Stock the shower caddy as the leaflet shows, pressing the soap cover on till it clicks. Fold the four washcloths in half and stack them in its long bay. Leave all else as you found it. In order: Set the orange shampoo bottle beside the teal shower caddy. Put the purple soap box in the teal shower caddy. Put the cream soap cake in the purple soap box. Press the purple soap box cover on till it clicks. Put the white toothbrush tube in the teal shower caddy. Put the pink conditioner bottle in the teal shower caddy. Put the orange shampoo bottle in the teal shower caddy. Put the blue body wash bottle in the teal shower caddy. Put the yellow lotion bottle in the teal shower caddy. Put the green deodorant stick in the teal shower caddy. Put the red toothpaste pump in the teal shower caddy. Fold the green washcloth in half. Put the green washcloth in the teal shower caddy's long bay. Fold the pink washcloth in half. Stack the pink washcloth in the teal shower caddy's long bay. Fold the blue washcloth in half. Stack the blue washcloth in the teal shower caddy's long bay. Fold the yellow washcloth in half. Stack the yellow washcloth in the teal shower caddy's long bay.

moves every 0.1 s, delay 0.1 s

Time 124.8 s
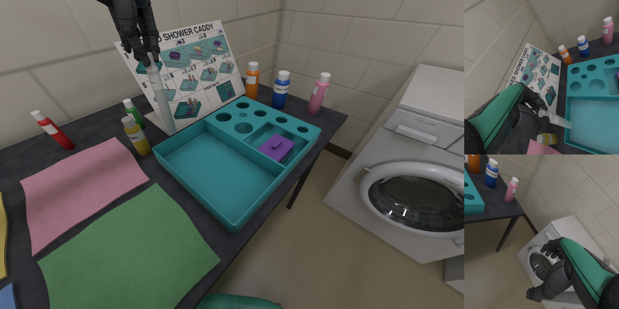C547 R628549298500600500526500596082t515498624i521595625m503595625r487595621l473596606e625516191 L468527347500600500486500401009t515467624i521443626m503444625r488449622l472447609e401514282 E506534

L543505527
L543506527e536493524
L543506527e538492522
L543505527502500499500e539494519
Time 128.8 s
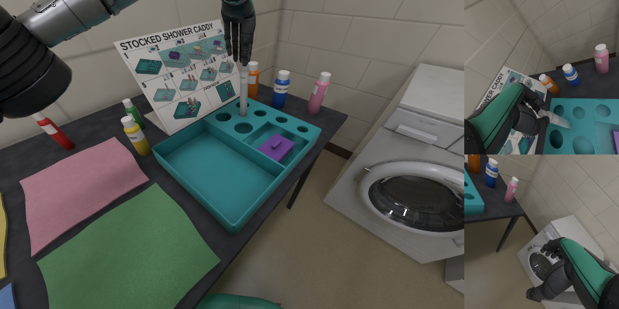C547 R628549298500600500526500596082t515498624i521595625m503595625r487595621l473596606e625516191 L513539376502600503486503401009t515467624i521443626m504444625r488449622l472447609e442513301 E506534

L499508500
L499509500
L500509500
L501509500
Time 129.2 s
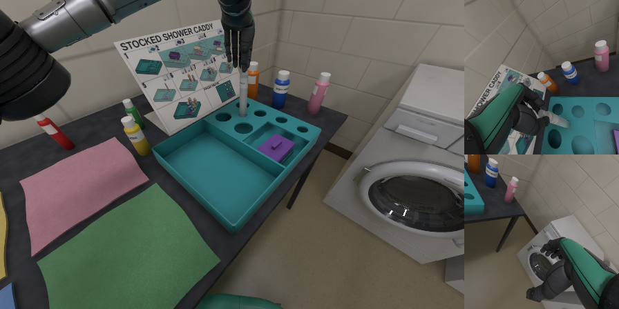C547 R628549298500600500526500596082t515498624i521595625m503595625r487595621l473596606e625516191 L513543376502600503486503401009t515467624i521443626m504444625r488449622l472447609e441515301 E506534

L500509499
L500508499
L500507500
L500506500
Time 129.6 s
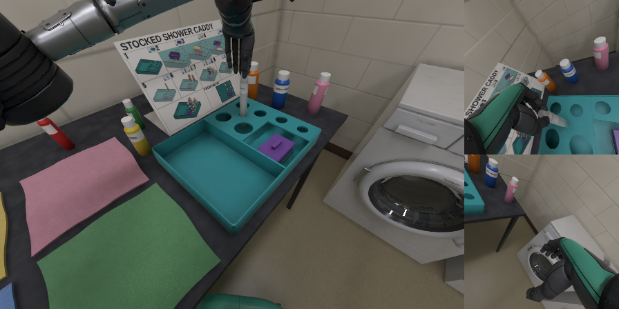C547 R628549298500600500526500596082t515498624i521595625m503595625r487595621l473596606e625516191 L513547376502600503486503401009t515467624i521443626m504444625r488449622l472447609e440517302 E506534

L499505499
L499504499
L500503500
L500502500
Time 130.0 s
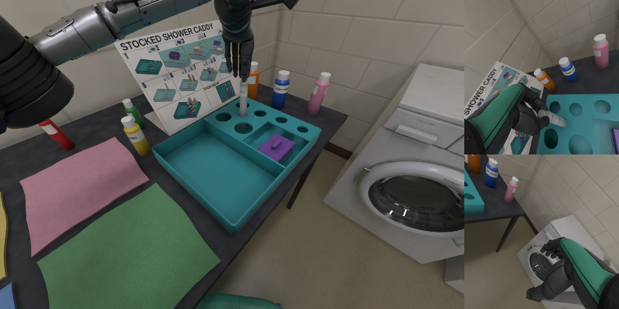C547 R628549298500600500526500596082t515498624i521595625m503595625r487595621l473596606e625516191 L513549376502600503486503401009t515467624i521443626m504444625r488449622l472447609e440518302 E506534

L500501500
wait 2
L500501500
Lt501489497i500510497m500503499
Lt500496499i500503499m500501500
Lt500501500i500499500m500499500r500499500l500499500
Lt500501500m500499500r500498500l500498500
Lt500502500i499498500m500498500r500497500l500497500
Lt500502500i500498500m500497500r500497500l500497500
